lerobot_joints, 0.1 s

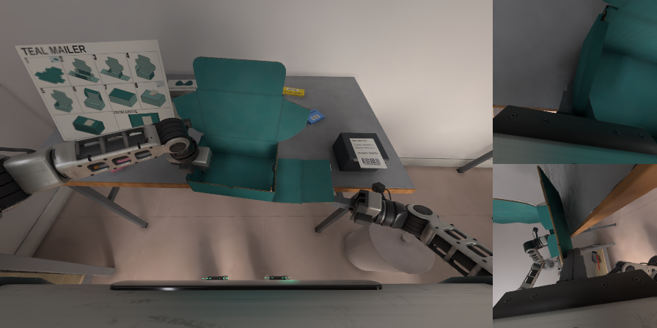R joints -22 51 -11 93 138 -55 -29, 319 -233 22, 37 90 -24, -3 -25 -97, 0. L joints 52 42 -79 106 49 -76 57, 428 150 20, 22 -4 -97, -14 -99 1, 9. Torso joints 455. Base. Head 0 56. Camera 111 0 515, 56 0 -83, 0 -100 0
{"right_j1.pos": -21.6, "right_j2.pos": 50.7, "right_j3.pos": -11.4, "right_j4.pos": 92.6, "right_j5.pos": 138.5, "right_j6.pos": -54.6, "right_j7.pos": -28.9, "right_grip.pos": 0, "left_j1.pos": 52.1, "left_j2.pos": 41.6, "left_j3.pos": -78.8, "left_j4.pos": 105.7, "left_j5.pos": 48.6, "left_j6.pos": -75.9, "left_j7.pos": 56.9, "left_grip.pos": 8, "t1.pos": 454.6, "forward.pos": 0.0, "left.pos": 0.0, "turn_left.pos": 0.0, "pan.pos": -0.1, "tilt.pos": 56.1}

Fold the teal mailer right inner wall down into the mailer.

{"right_j1.pos": -24.7, "right_j2.pos": 55.2, "right_j3.pos": -9.4, "right_j4.pos": 100.1, "right_j5.pos": 137.6, "right_j6.pos": -49.3, "right_j7.pos": -24.3, "right_grip.pos": 4, "left_j1.pos": 51.7, "left_j2.pos": 41.7, "left_j3.pos": -79.1, "left_j4.pos": 105.8, "left_j5.pos": 47.7, "left_j6.pos": -75.5, "left_j7.pos": 57.4, "left_grip.pos": 6, "t1.pos": 454.4, "forward.pos": 0.0, "left.pos": 0.0, "turn_left.pos": 0.0, "pan.pos": -0.1, "tilt.pos": 56.0}
